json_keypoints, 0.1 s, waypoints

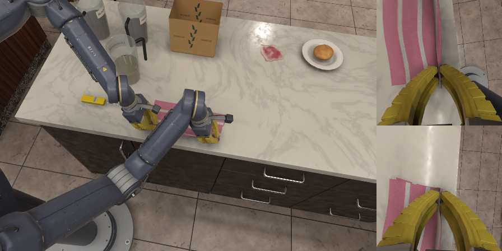R 702 -253 17, 22 -30 -93, -81 -59 0, 1. L 559 -55 17, 22 -30 -93, -81 -59 0, 3. Camera 347 -480 922, 32 33 -89, 75 -66 2
{"right": {"points": [675.5, -216.3, 128.6, 710.3, -246.4, 17.4, 693.4, -258.8, 17.4]}, "left": {"points": [532.1, -18.3, 128.7, 549.7, -61.2, 17.4, 567.9, -47.8, 17.5]}}

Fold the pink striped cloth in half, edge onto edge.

{"right": {"points": [674.9, -215.9, 128.5, 714.6, -243.4, 17.6, 689.8, -261.9, 17.6]}, "left": {"points": [532.9, -17.8, 128.7, 547.7, -63.0, 17.6, 571.7, -45.2, 17.5]}}
